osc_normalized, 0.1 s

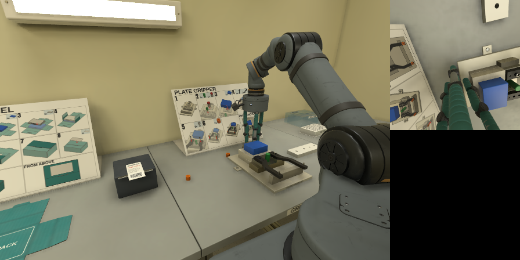R 579 -264 896, -1 0 -100, -85 -53 1, 37. Base. Camera -21 238 1222, 88 -34 -34, -38 -93 -4

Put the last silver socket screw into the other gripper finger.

[-0.001, 0.004, -0.010, 0.000, 0.000, 0.000, 0.56, 0.000, 0.000, 0.000]
